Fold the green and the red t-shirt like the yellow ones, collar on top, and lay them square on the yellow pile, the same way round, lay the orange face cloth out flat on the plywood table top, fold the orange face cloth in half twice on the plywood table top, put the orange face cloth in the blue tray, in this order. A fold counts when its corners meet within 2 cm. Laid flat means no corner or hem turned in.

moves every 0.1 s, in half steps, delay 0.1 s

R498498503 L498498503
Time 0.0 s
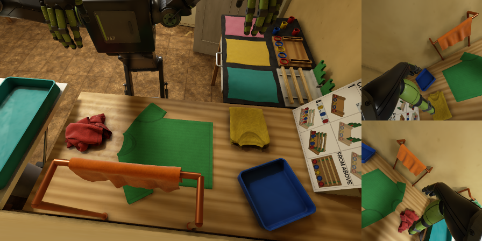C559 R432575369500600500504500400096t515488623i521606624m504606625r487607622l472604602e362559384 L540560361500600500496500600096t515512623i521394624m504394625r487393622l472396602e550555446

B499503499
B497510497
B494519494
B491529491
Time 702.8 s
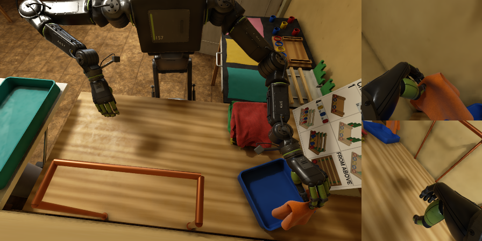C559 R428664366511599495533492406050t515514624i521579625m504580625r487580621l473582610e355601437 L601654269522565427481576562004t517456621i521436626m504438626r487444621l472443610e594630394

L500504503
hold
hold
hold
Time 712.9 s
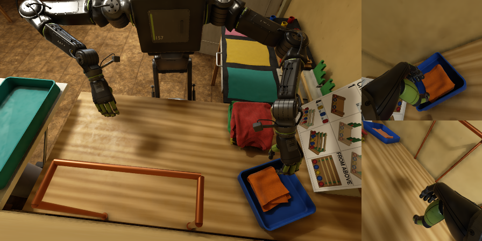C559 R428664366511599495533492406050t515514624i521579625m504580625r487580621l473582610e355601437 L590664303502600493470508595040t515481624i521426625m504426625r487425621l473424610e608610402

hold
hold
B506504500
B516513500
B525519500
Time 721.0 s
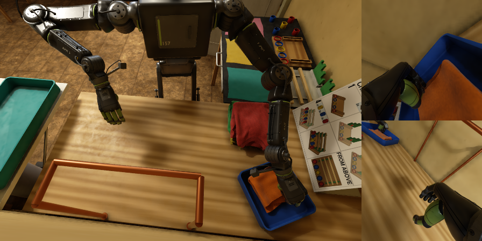C559 R436664357511599495533492406050t515514624i521579625m504580625r487580621l473582610e363602428 L609696276532593483471526592000t521456580i517452624m506456575r490460566l478461560e595628377

L509498504i500500499
L508500506
L508498506i500502499
L509498504
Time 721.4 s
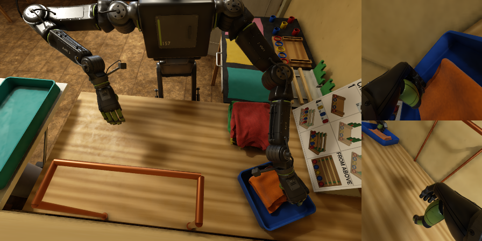C559 R436664357511599495533492406050t515514624i521579625m504580625r487580621l473582610e363602428 L611696277533593483471526592000t521456580i517453623m506456575r490460566l478461560e596628378

L508498503i501503499
L507498505i501505498
Li501506498
Li501506498
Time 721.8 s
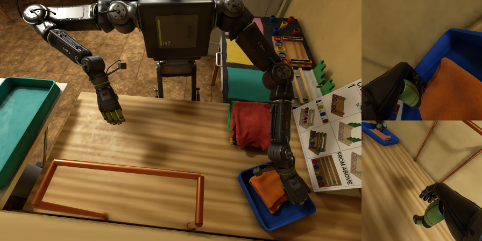C559 R436664357511599495533492406050t515514624i521579625m504580625r487580621l473582610e363602428 L613696277533593483471526592000t521456580i518457622m506456575r490460566l478461560e596628378

Li501505498
hold
hold
hold
L500492500
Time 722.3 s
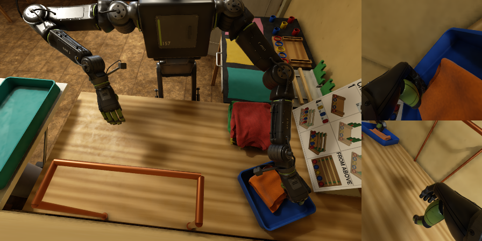C559 R436664357511599495533492406050t515514624i521579625m504580625r487580621l473582610e363602428 L613696277533593483471526592000t521456580i519462620m506456575r490460566l478461560e596628378

L498482499i499500500
L497472500502502501500i499499500
L499464502i499496502
L500462503500502503500i499494503
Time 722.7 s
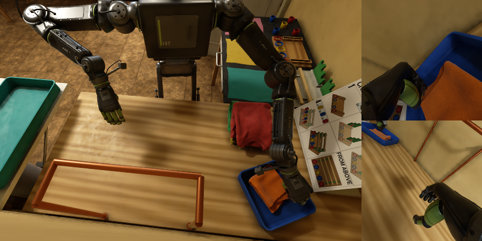C559 R436664357511599495533492406050t515514624i521579625m504580625r487580621l473582610e363602428 L612691277532593484472526593000t521456580i519461620m506456575r490460566l478461560e598625379

L504464505501500506500
L510468507504500508500i499496502
L513470509505502511500i499497501
L515468513503504512500i499497501
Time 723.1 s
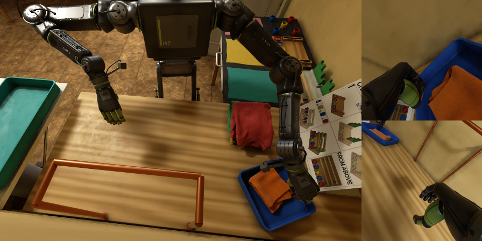C559 R436664357511599495533492406050t515514624i521579625m504580625r487580621l473582610e363602428 L614684278527595486471522593000t521456580i517454624m506456575r490460566l478461560e602621381

L516470516503504512500
L514476515502502511500i500498501
L509484511501500508500
L505492506
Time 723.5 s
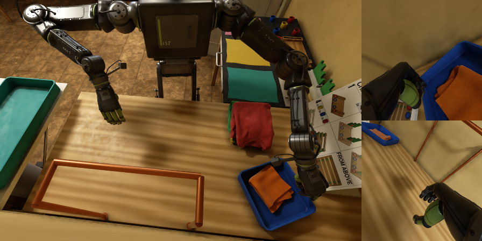C559 R436664357511599495533492406050t515514624i521579625m504580625r487580621l473582610e363602428 L616680281519597487471518594000t521456580i518453624m506456575r490460566l478461560e607618384

hold
L499498502
hold
Li499499500
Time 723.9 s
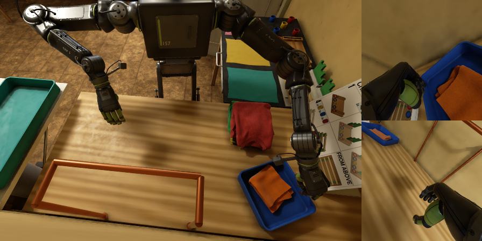C559 R436664357511599495533492406050t515514624i521579625m504580625r487580621l473582610e363602428 L616680281518597487471518594000t521456580i518453624m506456575r490460566l478461560e607618384

Lt500499508i499491503
Lt498507527i497472504
Lt496530542i498460503
Lt495553534i499455498l501500500
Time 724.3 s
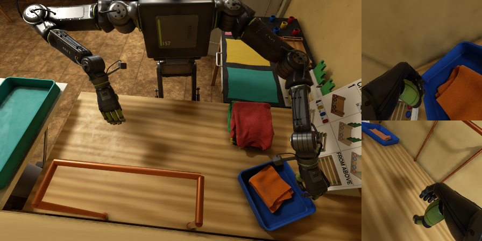C559 R436664357511599495533492406050t515514624i521579625m504580625r487580621l473582610e363602428 L617680281518597487471518594005t519462606i515428629m506456575r490460566l478461560e607618384

Lt496549517i500466495
Lt498529502
Lt499511498
hold
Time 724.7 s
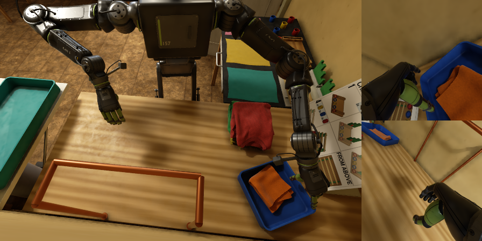C559 R436664357511599495533492406050t515514624i521579625m504580625r487580621l473582610e363602428 L617680281518597488471518594069t515510624i515395624m506456575r490460566l479461560e607618384

hold
Lt500501500
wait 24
L498498503502498501500t500498501i500504502
L495498507505494503500t500490501i500513502
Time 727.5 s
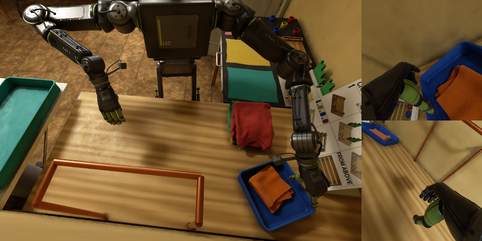C559 R436664357511599495533492406050t515514624i521579625m504580625r487580621l473582610e363602428 L616680281518598488471517594072t515512623i515394624m506456575r490460566l479461560e607618384

L494498508507488505500t500488501i500517501
L493500510508486506500t500487501i500512500
L492502511508484506500i500510499
L491502513508484506500i500513500
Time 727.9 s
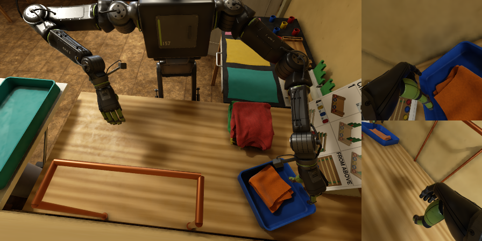C559 R436664357511599495533492406050t515514624i521579625m504580625r487580621l473582610e363602428 L615680282515599494462511592050t515498627i515411625m506456575r490460566l479461560e605618382

L492506514509484504500t500498498i500513500
L495510514509484504500t500493499i500513500
L495514514508486503500t500490499i500507500e488496489
L495516514507486505500t500489500
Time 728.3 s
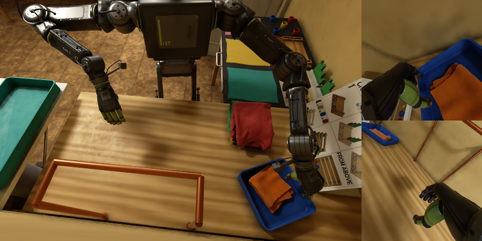C559 R436664357511599495533492406050t515514624i521579625m504580625r487580621l473582610e363602428 L613682285512599503451504587036t515493624i515426625m506456575r490460566l479461560e603618380

L497520510508486506500t500489500i500504500
L497526508508490506500t500489500
L497524505505494503500t500501500i500501500
L500516503t500494499i501509498m500500498r500499498l500500499
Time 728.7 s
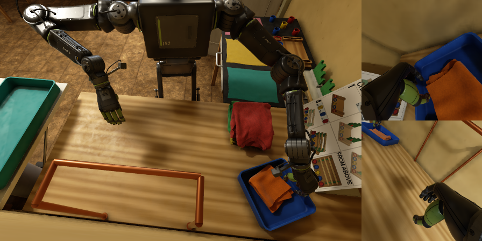C559 R436664357511599495533492406050t515514624i521579625m504580625r487580621l473582610e363602428 L612688287508599509444497583021t515479624i515431625m506456575r490460566l479461560e599620378

Lt500497500i500501500m500500499r500499500l501500500
L500500503500500500500
Lt500499500i499497501m500500501r500500501
Lt501491498i501509498m500500499r500500499l500500499
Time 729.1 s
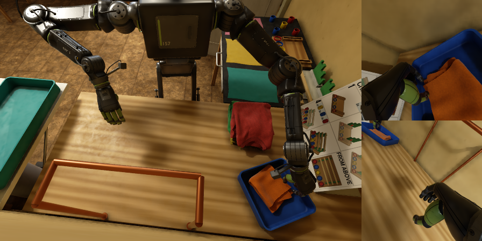C559 R436664357511599495533492406050t515514624i521579625m504580625r487580621l473582610e363602428 L612689287508599509443497582017t515477624i516432625m506456573r490459566l479461560e599620378

Lt499500500i499500500m500500501r500501500l499500500
L500500503t500494499i500505499m500500499r500500499l500500499
L500502503t499503501i499494501m500500501r500500501l500500501
L499504502502500501500
